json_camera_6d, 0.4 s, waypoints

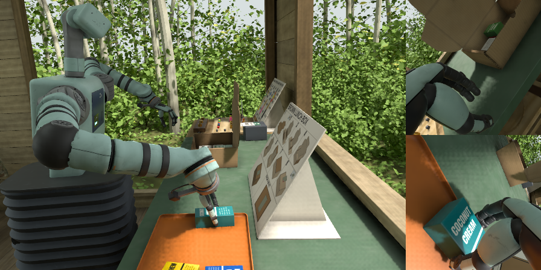R 30 211 860, 31 92 23, -2 -24 97, 50, tips 13 8 105, 17 72 105, 4 69 105. L -167 -53 1620, 22 96 17, -92 14 37, 32, tips 13 -17 105, 17 -62 106, 4 -62 105. Base. Camera 434, -6 -97 -24
{"right": {"position": [0.030, 0.211, 0.860], "rotation": [-0.950, 0.307, 0.052, -0.023, -0.236, 0.971], "gripper": 0.050, "thumb": [0.013, 0.008, 0.105], "index": [0.017, 0.072, 0.105], "middle": [0.004, 0.069, 0.105]}, "left": {"position": [-0.167, -0.053, 1.620], "rotation": [-0.334, 0.240, -0.911, -0.917, 0.142, 0.374], "gripper": 0.032, "thumb": [0.013, -0.017, 0.105], "index": [0.017, -0.062, 0.106], "middle": [0.004, -0.062, 0.105]}, "base": [0.000, 0.000, 0.000]}

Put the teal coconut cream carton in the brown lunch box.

{"right": {"position": [0.030, 0.212, 0.860], "rotation": [-0.950, 0.307, 0.051, -0.023, -0.234, 0.972], "gripper": 0.032, "thumb": [0.014, 0.028, 0.102], "index": [0.017, 0.057, 0.103], "middle": [0.003, 0.059, 0.103]}, "left": {"position": [-0.167, -0.053, 1.620], "rotation": [-0.336, 0.236, -0.912, -0.916, 0.142, 0.375], "gripper": 0.033, "thumb": [0.012, -0.018, 0.104], "index": [0.017, -0.062, 0.106], "middle": [0.004, -0.062, 0.106]}, "base": [0.000, 0.000, 0.000]}
